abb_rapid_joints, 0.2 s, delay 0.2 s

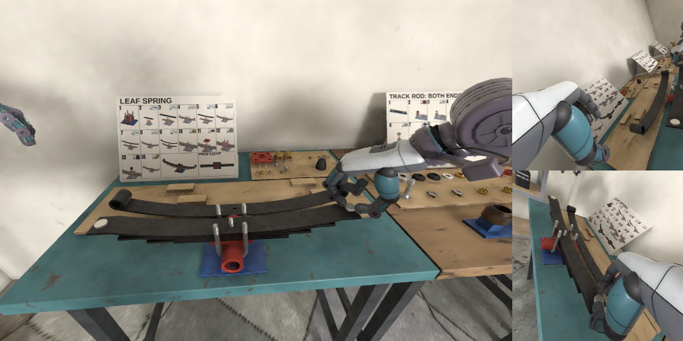R joints 120 78 -69 133 92 -62 12, 576 -228 115, 4 4 -100, 70 71 6, 6, tips 23 38 133, 27 74 136, 9 54 84. L joints -15 89 70 103 132 -57 -31, 654 465 235, 22 -40 -89, -70 57 -43, 56, tips 21 -19 153, 30 -96 155, 6 -96 155. Torso joints 280. Base. Head -4 31. Camera 268 -6 402, 85 -6 -52, -7 -100 0
T_ROB_R: MoveAbsJ [120.0,78.1,-69.1,133.4,91.8,-61.9,11.7], vmax, fine, tool0;
T_ROB_R: g_MoveTo 5.7;
T_ROB_R: Set_thumb [23.5,38.1,133.1];
T_ROB_R: Set_index [26.6,74.1,135.9];
T_ROB_R: Set_middle [8.9,54.4,84.3];
T_ROB_L: MoveAbsJ [-15.3,88.5,69.9,103.2,131.8,-56.9,-31.3], vmax, fine, tool0;
T_ROB_L: g_MoveTo 56.4;
T_ROB_L: Set_thumb [21.2,-19.4,153.0];
T_ROB_L: Set_index [29.9,-96.1,154.6];
T_ROB_L: Set_middle [5.5,-96.3,154.7];
Set_torso [279.7];
Set_base [0.0,0.0,0.0];
Set_head [-4.0,31.0];

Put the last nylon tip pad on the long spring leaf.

T_ROB_R: MoveAbsJ [119.8,78.2,-69.1,133.5,91.6,-61.7,11.7], vmax, fine, tool0;
T_ROB_R: g_MoveTo 0.0;
T_ROB_R: Set_thumb [23.5,41.1,131.5];
T_ROB_R: Set_index [27.5,71.0,134.2];
T_ROB_R: Set_middle [8.9,54.4,83.9];
T_ROB_L: g_MoveTo 56.3;
T_ROB_L: Set_thumb [21.1,-19.5,153.0];
T_ROB_L: Set_index [29.9,-95.9,154.6];
Set_base [-0.1,0.0,0.0];
